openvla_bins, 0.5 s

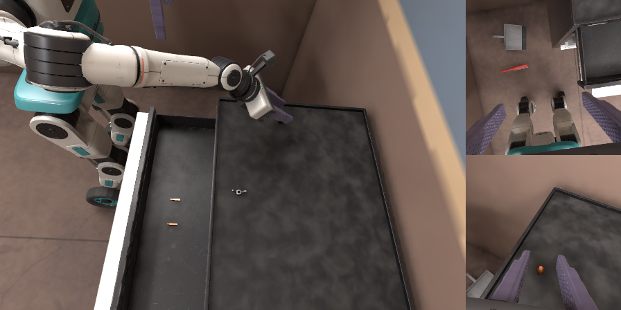R 141 -122 818, 62 19 76, 27 86 -44, 44. L -177 -362 768, -9 48 87, -2 88 -48, 128. Camera 809, 10 -47 -88

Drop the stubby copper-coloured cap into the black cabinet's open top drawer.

126 141 154 128 128 128 88 128 128 128 128 128 128 255
